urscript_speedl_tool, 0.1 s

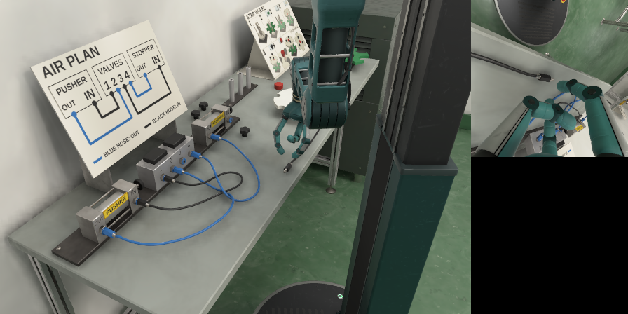R 142 658 1000, -26 85 -46, -42 -53 -74, 34, tips 0 29 106, 20 12 152, -20 12 152. Base. Camera 1534, -2 56 83, 100 3 0

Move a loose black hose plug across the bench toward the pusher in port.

speedl(in_tool([0.000, -0.049, 0.095, 0.00, 0.00, 0.00]), a=5)
rq_move(196)
set_thumb([0.000, 0.000, 0.000])
set_index([0.000, 0.000, 0.000])
set_middle([0.000, 0.000, 0.000])
set_base([0.000, 0.000, 0.00])
